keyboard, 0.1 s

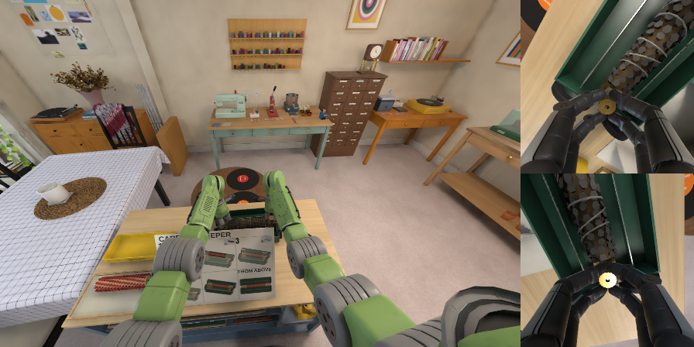R 58 736 516, 0 100 -1, 17 1 99, 2, tips 19 -8 147, 18 10 147, -18 9 147, -18 -10 147. L -186 737 491, 0 100 0, 69 0 -73, 3, tips 19 9 146, 18 -10 147, -18 -9 147, -18 9 147. Base. Camera 1702, 0 65 76, 100 0 0

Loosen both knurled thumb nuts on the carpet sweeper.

R> a1 s1 x2 index 0 -1 0 middle 0 -1 0 ring 0 1 0 L> x3 thumb 0 -3 -1 ring 0 -1 0
